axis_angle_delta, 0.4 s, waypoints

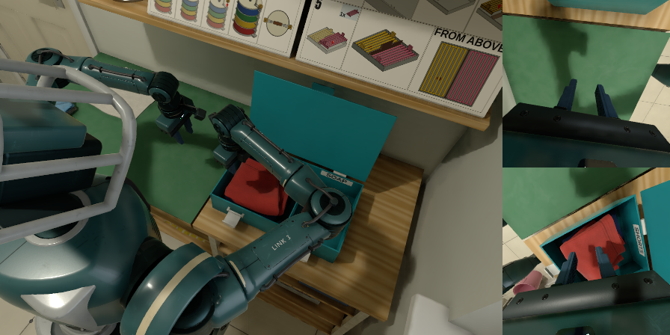R 442 -31 912, 14 2 -99, 99 -9 14, 35. L 436 163 915, 14 0 -99, -99 -2 -14, 35. Base. Camera 7 -378 1679, 48 33 -82, 57 -82 1

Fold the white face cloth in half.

right position: -0.4 1.0 0.0; rotation: -0.11 0.01 0.99 4.8
left position: 0.3 0.8 -0.3; rotation: 0.63 0.01 -0.78 1.4
base: 0.0 0.0 0.0
